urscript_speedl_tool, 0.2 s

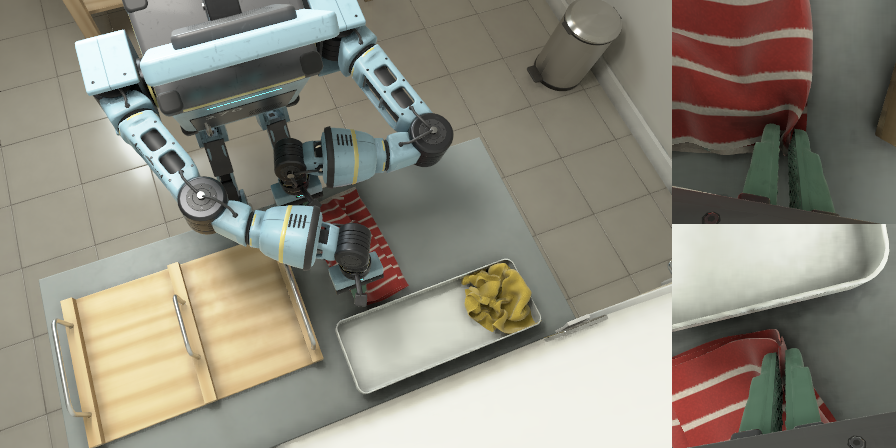R 100 1170 267, 13 96 -24, -94 4 -35, 5. L -36 1180 469, 12 97 -22, -93 3 -35, 9. Base. Camera 1205, 4 94 35, 100 -4 0

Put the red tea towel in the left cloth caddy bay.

speedl(in_tool([0.000, 0.000, 0.000, 0.00, 0.00, 0.00]), a=5) # right
rq_move(245) # right
speedl(in_tool([0.008, -0.014, -0.002, 0.42, 0.00, 0.10]), a=5) # left
rq_move(205) # left
set_base([0.000, 0.000, 0.00])
